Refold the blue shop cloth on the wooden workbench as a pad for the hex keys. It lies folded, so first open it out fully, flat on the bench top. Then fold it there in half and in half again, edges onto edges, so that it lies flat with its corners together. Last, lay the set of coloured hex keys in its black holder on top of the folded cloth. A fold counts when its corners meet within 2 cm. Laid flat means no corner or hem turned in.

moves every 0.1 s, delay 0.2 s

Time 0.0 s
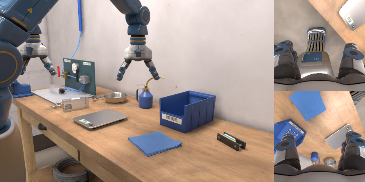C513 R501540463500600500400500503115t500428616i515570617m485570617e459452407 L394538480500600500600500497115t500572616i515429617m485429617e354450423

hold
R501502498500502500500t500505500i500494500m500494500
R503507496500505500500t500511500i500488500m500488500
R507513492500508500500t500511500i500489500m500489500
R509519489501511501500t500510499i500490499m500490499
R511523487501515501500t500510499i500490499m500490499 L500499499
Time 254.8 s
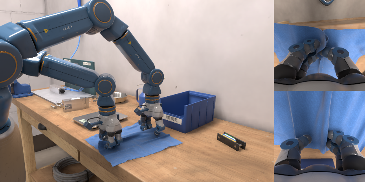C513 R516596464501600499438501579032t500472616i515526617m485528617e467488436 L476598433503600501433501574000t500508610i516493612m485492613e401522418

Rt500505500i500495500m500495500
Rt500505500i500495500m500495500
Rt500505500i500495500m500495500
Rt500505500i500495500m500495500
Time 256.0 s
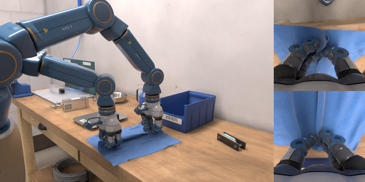C513 R515596464501600500438500579000t500488616i516508620m485510620e467488435 L475598433503600501433501574000t500508610i516493612m485492613e401522418

Rt500506500
R500503498t500506499
Rt500502499
Rt500504498i499500500m500499500
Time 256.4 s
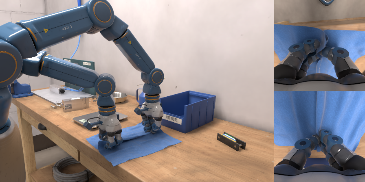C513 R515596464501600500438500579000t500492618i516508620m485510620e467488435 L475598433503600501433501574000t500508610i516493612m485492613e401522418

Rt500510493i499494497m500493497
Rt500517489i499488494m500488494
Rt500520485i499485491m500485491
hold
hold
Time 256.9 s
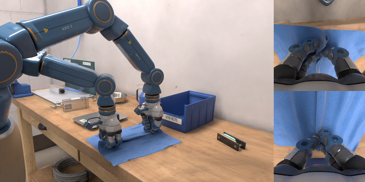C513 R515596464501600500438501579000t500494616i517507619m484508620e467488435 L475598433503600501433501574000t500508610i516493612m484492613e401522418

Rt500517487
Rt500516487
hold
Ri496488493
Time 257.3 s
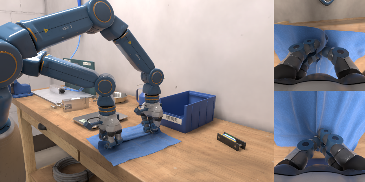C513 R515596464501600500438501579000t500498615i519506618m482504617e467488435 L476598433503600501433501574000t500508610i516493612m484492613e401522418

Rt500513489m503491495
hold
Rt500513489i496487492m504490494
Ri496486491m504489493
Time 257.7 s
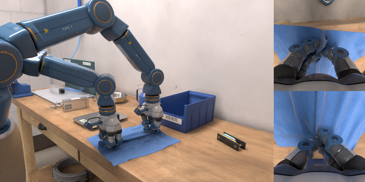C513 R515596463500600499438501579000t500499614i519505618m481502617e467488435 L476598433503600501433501574000t500508610i516493612m484492613e401522418

Rt500513490
hold
hold
hold
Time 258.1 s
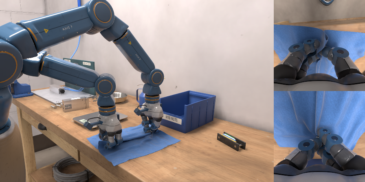C513 R515596463500600499438501579000t500501613i520503617m481499615e467488435 L476598433503600501433501574000t500508610i516493612m484492613e401522418

R501496500 L500495500
R501491500 L500490500
R500487500 L500487500
R500486500 L500487499
R500488500 L500487499
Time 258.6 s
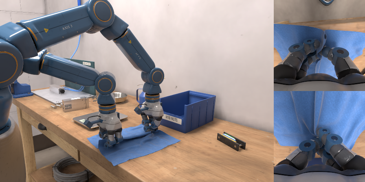C513 R516594463500600499438501579000t500502612i521501616m481499615e467486435 L476595433503600501433501574000t500508610i516493612m484492613e401519419

R500491500t500509492 L500490499
R501494500 L500494500
hold
hold
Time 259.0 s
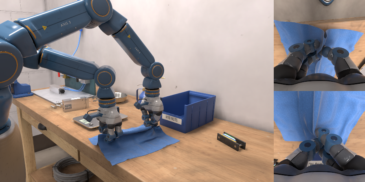C513 R515589464501600499438501579000t500503611i521500615m481499615e466483434 L476590433503600501433501574000t500508610i516493612m484492613e400516420

hold
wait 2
Rt500507493i496493495m502494495
Rt500495501i496501500m502503500
Rt500482505i495517504m502518504
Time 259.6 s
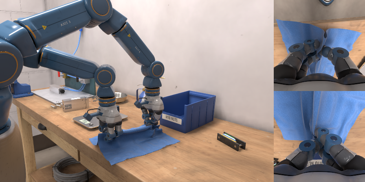C513 R516589464501600499438501579000t500503611i521499615m481499615e466483434 L476590433503600501433501574000t500508610i516493612m484492613e400516420

Rt500472505i495525504m504525504
Rt500472504i496525504m502523504
Rt500482502i497516502m503515502
Rt500492500i498511500m502511500
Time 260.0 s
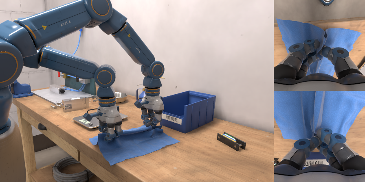C513 R516589464501600499438501579004t500485616i518511617m483512617e466483434 L476590433503600501433501574000t500508610i516493612m484492613e400516420

hold
hold
Rm500502500
R500500499t500497500i500504500m500504500
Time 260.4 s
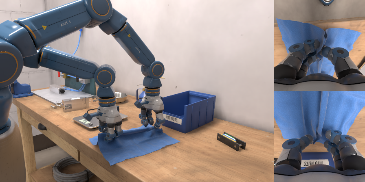C513 R516589464501600499438501579028t500473616i515524617m485524617e466483434 L476590433503600501433501574000t500508610i516493612m484492613e400516420

R502500496t500491500i500509500m500509500
R504500494t500486500i500514500m500514500
R503499496t500485500i500515500m500515500
hold
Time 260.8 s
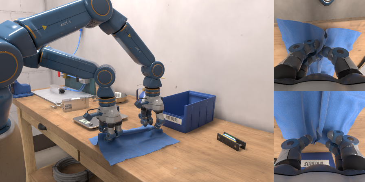C513 R516589462501600499438501579039t500469616i515530617m485530617e466483433 L476590433503600501433501574000t500508610i516493612m484492613e400516420

hold
hold
hold
hold
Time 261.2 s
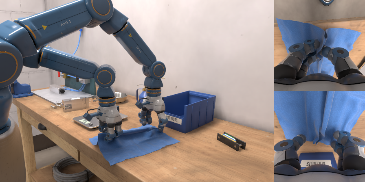C513 R517589462501600499438501579063t500456616i515542617m485542617e467483433 L476590433503600501433501574000t500508610i516493612m484492613e400516420

R500502500500501500500t500504500i500496500m500496500 Lt500494496i499505498m500505497
R500505500t500510500i500490500m500490500 Lt500493495i499506497m500506496
R500506500500502500500t500512500i500488500m500488500
R500505499t500503499i500498500m500498499
R500505499500501499500t500509497i500493498m500493498 Lt500493495m501506496
